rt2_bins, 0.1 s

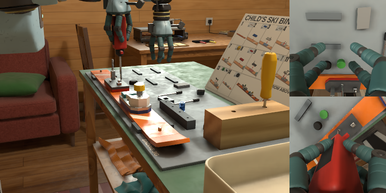R 371 80 1011, 2 5 -100, -69 -72 -5, 14, tips 21 -15 128, 19 16 128, -19 17 129, -19 -19 130. L 532 99 930, 0 0 -100, 0 -100 0, 39, tips 19 28 131, 19 -28 131, -19 -28 131, -19 28 131. Base. Camera 89 -955 1140, 32 90 -30, 94 -34 0

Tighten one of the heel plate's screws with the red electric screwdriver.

0 128 128 130 129 128 131 254 128 128 128 128 128 128 128 128 128 128 128 128 128 128 128 128 128 128 163 128 128 128 128 128 128 128 128 128 128 128 128 128 128 128
